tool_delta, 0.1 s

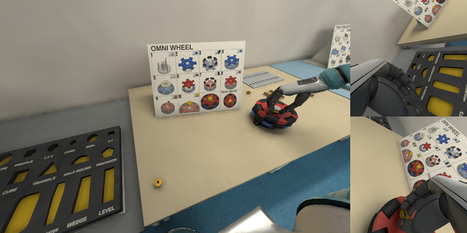R 391 294 337, -2 100 1, -86 -2 51, 13, tips 14 33 124, 24 62 125, 6 61 124. L -424 210 -2, 0 100 0, -22 0 -98, 31, tips 15 -24 125, 24 -70 126, 6 -70 125. Base. Head -23 44. Camera 383, 0 70 72, 100 0 0

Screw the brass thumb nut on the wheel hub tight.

R501500502499498555487t502511497i499495498m500496498 L500500500500500500499t500500500m500501500 B500500500 E501500
